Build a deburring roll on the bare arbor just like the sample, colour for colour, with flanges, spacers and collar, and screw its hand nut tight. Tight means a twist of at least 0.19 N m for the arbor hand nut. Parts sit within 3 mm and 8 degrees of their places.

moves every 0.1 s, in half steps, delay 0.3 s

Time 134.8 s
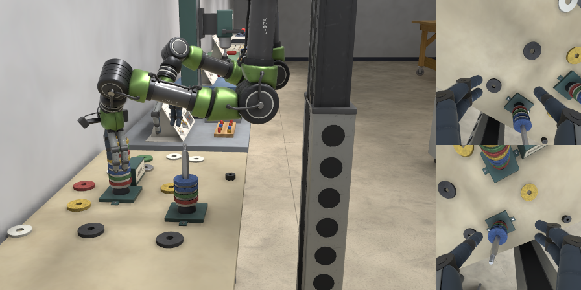C516 R455590606501600499545500589085t500449645i512551647m488551647e542556647 L429596538500600500455500589084t500551646i512450647m488450647e521556533

R472526629502532500500t500499500i500499500m500499500
R482530629502530500500t500499500i500499500m500499500
R492536629502530500500
R500540627502530502500
R506544626502530502500
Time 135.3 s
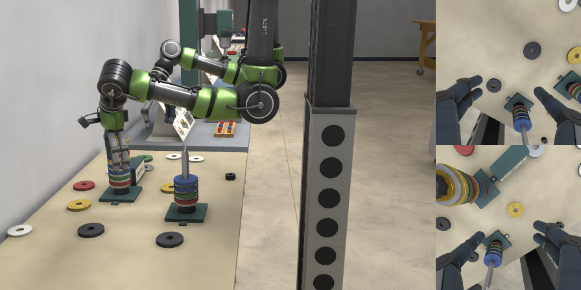C516 R445594631500600499564500577079t500452646i512548646m488548646e541556644 L429596538500600500455500589084t500551646i512450647m488450647e521556533

R512548624502530502500
R518550623502528502500
R524550622502528500500
R529554619502528500500
R537556617502528500500
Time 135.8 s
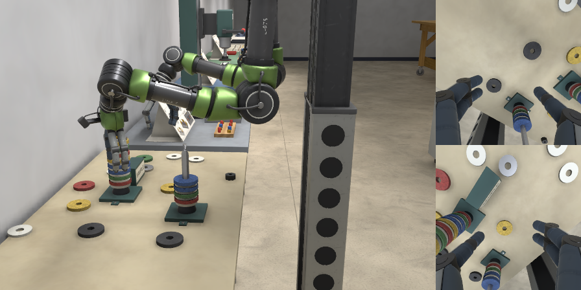C516 R445602656500600499578500562079t500452646i512548647m488547647e540556641 L429596538500600500455500589084t500551646i512450647m488450647e521556533

R544558613502528500500
R552558611502528500500
R557560608502528500500
R561562607502528500500
R566564602504528499500
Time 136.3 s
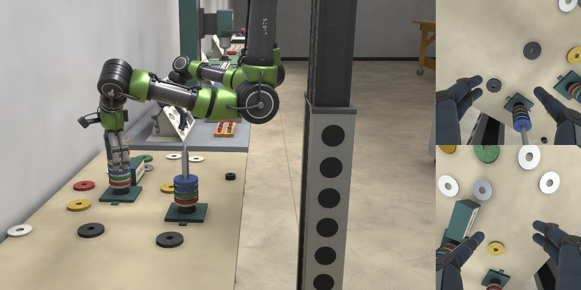C516 R450613680500600499589500546079t500452646i512548647m488547647e537556641 L429596538500600500455500589084t500551646i512450647m488450647e521556533

R567564598504528499500
R567568587502526500500
R564574576502522500500
R552580556502516500500
R537584539502512500500
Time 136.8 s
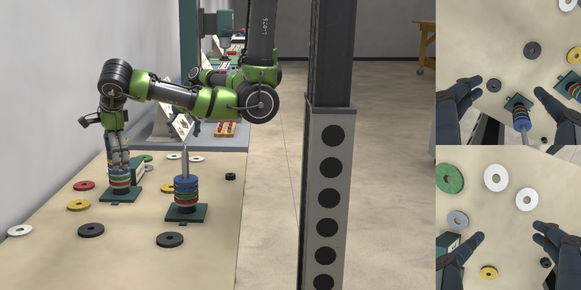C516 R462625702500600499596500528079t500452646i512548647m488547647e534556642 L429596538500600500455500589084t500551646i512450647m488450647e521556533

R521580520
R510570510
R506560501
R502548500
R502534500
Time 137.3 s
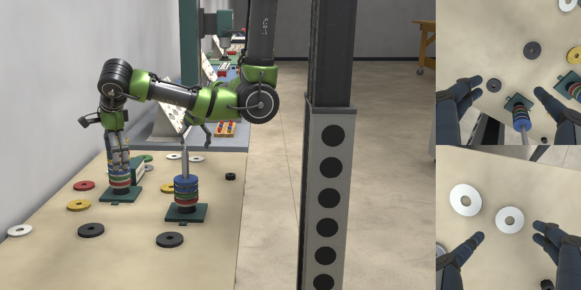C516 R471641713500600499599500516079t500452646i512548647m488547647e531556647 L429596538500600500455500589084t500551646i512450647m488450647e521556533

R502522500
R502512500
hold
hold
hold
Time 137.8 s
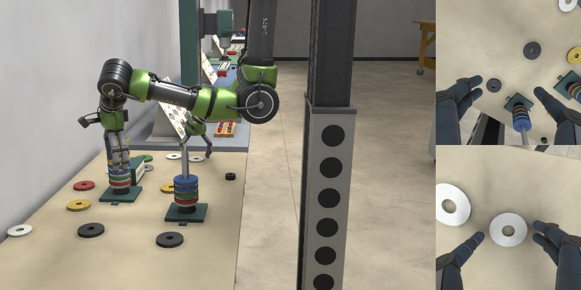C516 R472651714500600500599500516079t500452646i512548647m488547647e529556650 L429596538500600500455500589084t500551646i512450647m488450647e521556533

hold
hold
R502498498
hold
hold
R500498498
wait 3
Rt500504500i500496500m500496500
Rt500505500i500495500m500495500
Rt500505500i500495500m500495500
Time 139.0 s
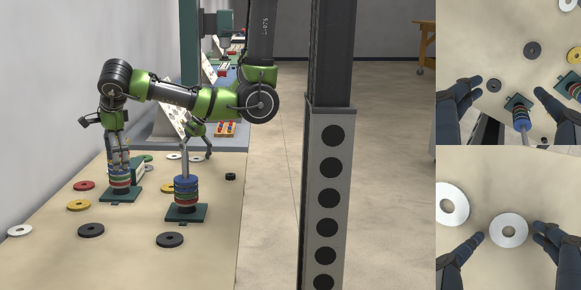C516 R472651713500600500599500516079t500452646i512548647m488547647e529556651 L429596538500600500455500589084t500551646i512450647m488450647e521556533

Rt500505500i500495500m500495500
Rt500505500i500495500m500495500
Rt500505500i500495500m500495500
Rt500505500i500495500m500495500
Rt500505500i500495500m500495500
Rt500505500i500495500m500495500
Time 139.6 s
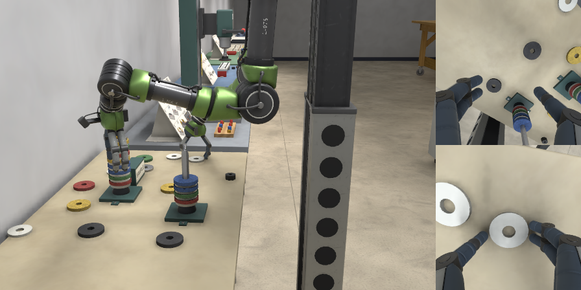C516 R472651713500600500599500516065t500459646i512541647m488541647e529556651 L429596538500600500455500589084t500551646i512450647m488450647e521556533

Rt500505500i500495500m500495500
Rt500500499i500500499m500495500
Rt500499500i500501500m500495500
Rm500495500 L502500500
R502500500m500495500
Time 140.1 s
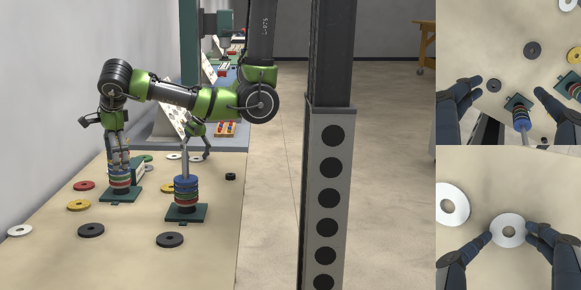C516 R472651713500600500599500516052t500465646i512535647m488534647e529556651 L429596538500600500455500589084t500551646i512450647m488450647e521556533

Rm500495500
Rm500499500
Rt500506499i500496499m500496499
Rt500511498i500492499m500493498
Rt500514497i500489499m500490498
Rt500513497i500491499m500489498
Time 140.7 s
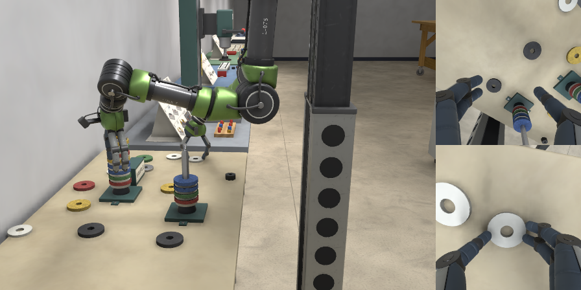C516 R472651713500600500599500516052t500463646i512536647m488530647e529556651 L429596538500600500455500589084t500551646i512450647m488450647e521556533

hold
R502500500
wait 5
R502498500
R502496500
R502494500
R502490500
R502488500
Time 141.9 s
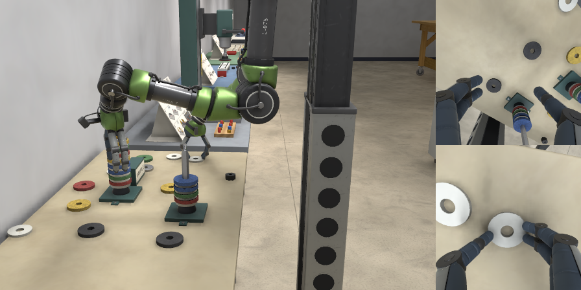C516 R472651713500600500599500516046t500467645i512531646m488531647e529556651 L429596538500600500455500589084t500551646i512450647m488450647e521556533

R502488500
R502488500
R502488500
R500488500
R502490500
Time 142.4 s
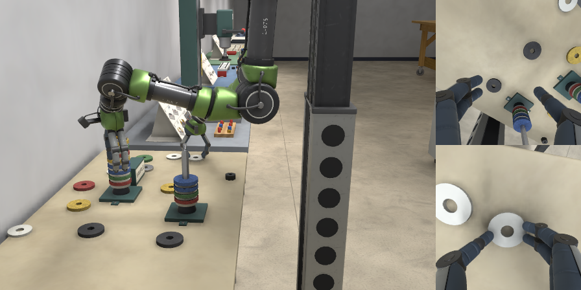C516 R472650713500600500599500516046t500467645i512531646m488531647e529556650 L429596538500600500455500589084t500551646i512450647m488450647e521556533

hold
hold
hold
R502492498
R500486498
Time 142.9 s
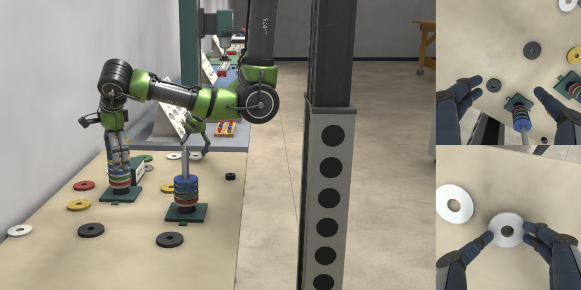C516 R472648714500600500599500516046t500467645i512531646m488531647e530556649 L429596538500600500455500589084t500551646i512450647m488450647e521556533

R499476496
R497466495
R493454485500496500500
R486446476500494500500
R475440463500490500500
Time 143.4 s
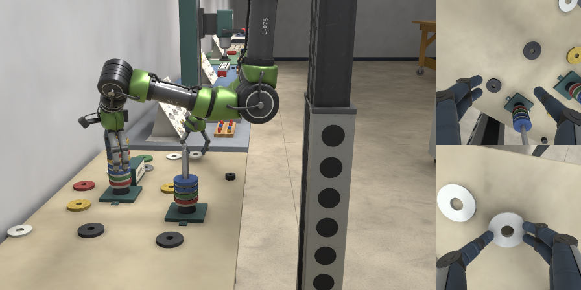C516 R472645713500600500599500516046t500467645i512531646m488531647e530556648 L429596538500600500455500589084t500551646i512450647m488450647e521556533

R466438448500486500500
R455436436500482500500
R453436427500480500500
R451436421500478500500
R454436416498478500500
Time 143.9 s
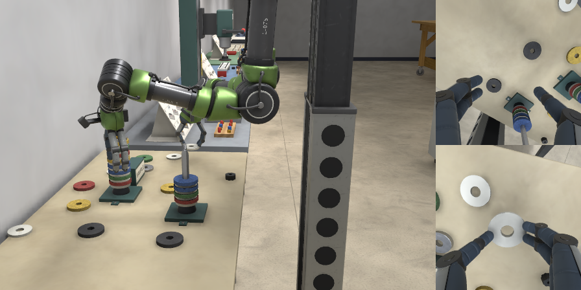C516 R467634707500600500598500522046t500467645i512531646m488531647e533556644 L429596538500600500455500589084t500551646i512450647m488450647e521556533

R455436412498476500500
R459438411498476500500
R463440408498476500500
R465440408498476502500
R468440405498476502500
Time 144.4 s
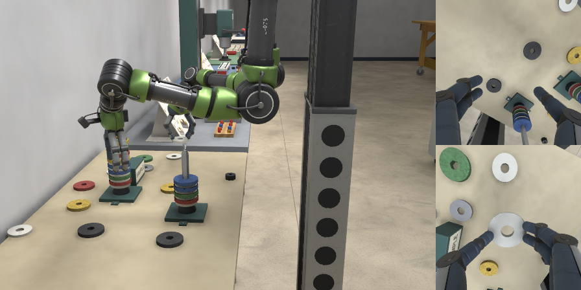C516 R457622691501600501593499537046t500467645i512531646m488531647e537556640 L429596538500600500455500589084t500551646i512450647m488450647e521556533

R472442404498476500500
R477444401498476500500
R483446397498476500500
R487448396498476500500
R489450396498476500500
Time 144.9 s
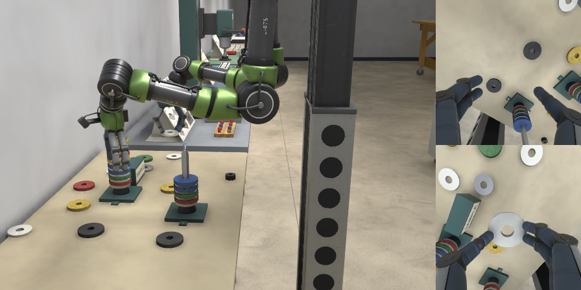C516 R450610672500600501586499552046t500467645i512531646m488531647e541556639 L429596538500600500455500589084t500551646i512450647m488450647e521556533

R493454395498474500500
R498456392498474500500
R504458390498474500500
R510460391498474500500
R516464392498474500500
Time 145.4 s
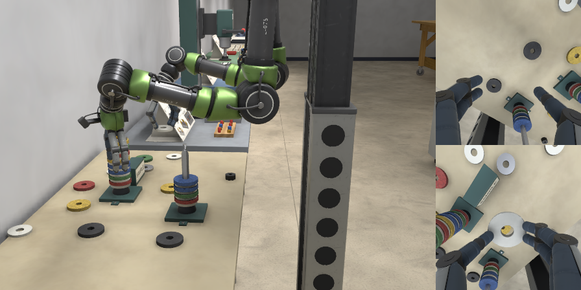C516 R447600651500600501575499566046t500467645i512531646m488531647e543556641 L429596538500600500455500589084t500551646i512450647m488450647e521556533

R520468391498472500500
R526474389498472500500
R531478391498472500500
R535482392498472500500
R539486393498472498500
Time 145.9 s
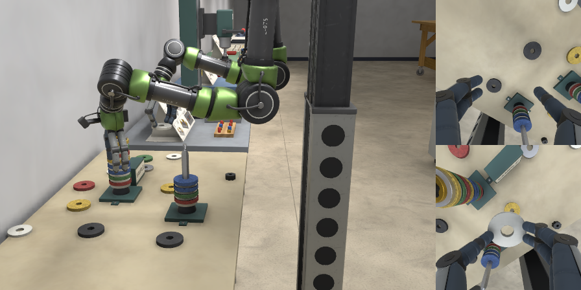C516 R449593629500600501562500578046t500467645i512531646m488531647e544556644 L429596538500600500455500589084t500551646i512450647m488450647e521556533

R546490393498472498500
R552494396498472498500
R557496401498472500500
R562498404498472500500
R561498414498474500500
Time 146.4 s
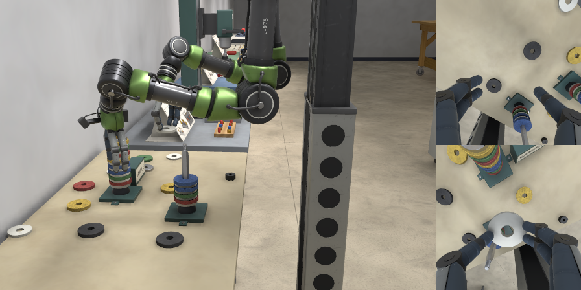C516 R456590607500600500545500589046t500467645i512531646m488531647e544556647 L429596538500600500455500589084t500551646i512450647m488450647e521556533

R556498424498478500500
R547498438500482500500
R538500450500486498500
R527500465498490498500
R519500477498492498500
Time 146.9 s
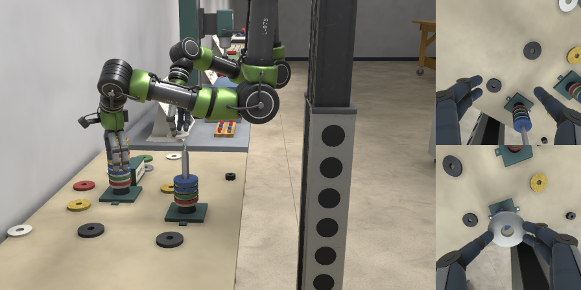C516 R467589589500600500529500596046t500467645i512531646m488531647e543555650 L429596538500600500455500589084t500551646i512450647m488450647e521556533

hold
hold
hold
hold
hold
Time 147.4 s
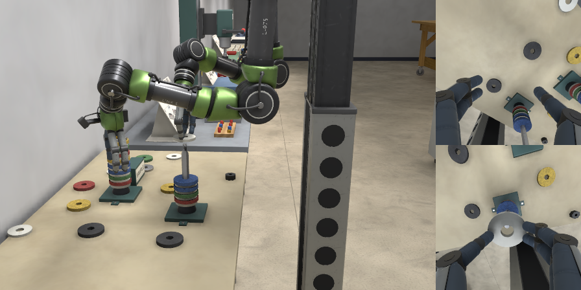C516 R472589582500600500523500597046t500467645i512531646m488531647e542556651 L429596538500600500455500589084t500551646i512450647m488450647e521556533

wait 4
R502502502
R502508502
R502514502
R502518502
R502522502
R502524502
R502526502500500502500
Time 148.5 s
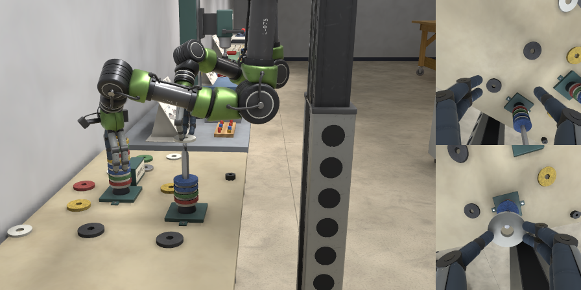C516 R472590582500600500522500597046t500467645i512531646m488531647e542556651 L429596538500600500455500589084t500551646i512450647m488450647e521556533

R502528502
R502528502
R502526500
R502526500
R502528500
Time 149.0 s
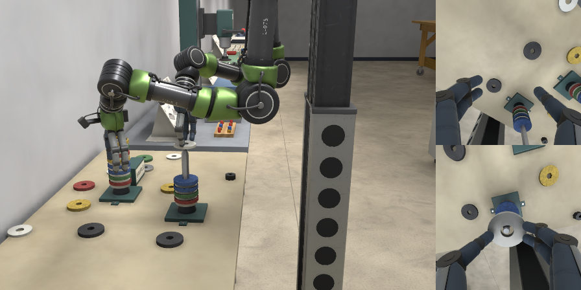C516 R472596583500600500522500597046t500467645i512531646m488531647e543555652 L429596538500600500455500589084t500551646i512450647m488450647e521556533

R502536502
R502544502
R502550502
R502554502
R502550502
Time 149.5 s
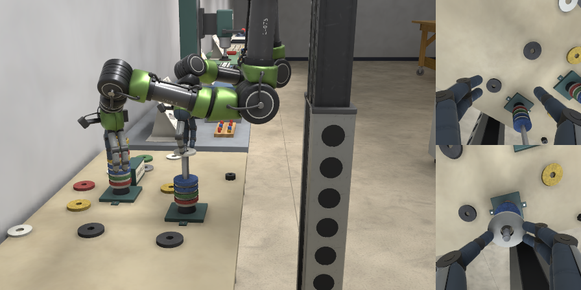C516 R472601582500600500522500597046t500467645i512531646m488530647e544555652 L429596538500600500455500589084t500551646i512450647m488450647e521556533

R502544502
R502534502
R502526502
R502516502
R502510502
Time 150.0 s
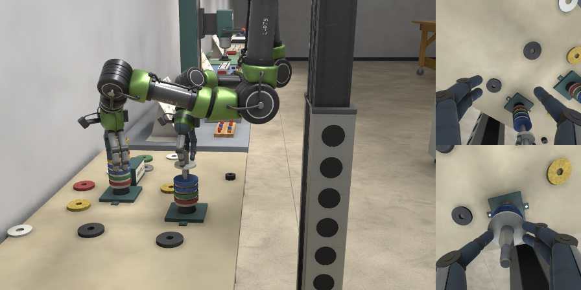C516 R472612582500600500522500597046t500467645i512531646m488530647e544555652 L429596538500600500455500589084t500551646i512450647m488450647e521556533

hold
hold
hold
hold
Rt500505500i500499500m500496499
